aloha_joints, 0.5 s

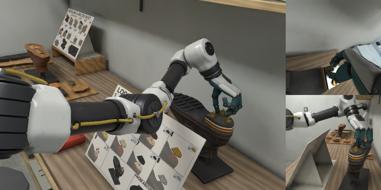R joints 57 32 45 -18 -93 68, 514 -633 238, 0 0 -100, -12 -99 0, 21, tips 15 29 125, 23 65 126, 6 65 125, -10 40 66, -22 39 60. Torso joints 405. Base. Camera -267 -396 658, 90 4 -44, 7 -100 4
[1.003, 0.556, 0.786, -0.316, -1.622, 1.195, 0.21, 0.015, 0.029, 0.125, 0.023, 0.065, 0.126, 0.006, 0.065, 0.125, -0.010, 0.040, 0.066, -0.022, 0.039, 0.060, 0.405, 0.000, 0.000, 0.000]

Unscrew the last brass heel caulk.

[0.988, 0.562, 0.812, -0.298, -1.618, 1.163, 0.10, 0.015, 0.035, 0.125, 0.023, 0.059, 0.126, 0.006, 0.060, 0.125, -0.010, 0.040, 0.066, -0.021, 0.039, 0.060, 0.405, 0.000, 0.000, 0.000]
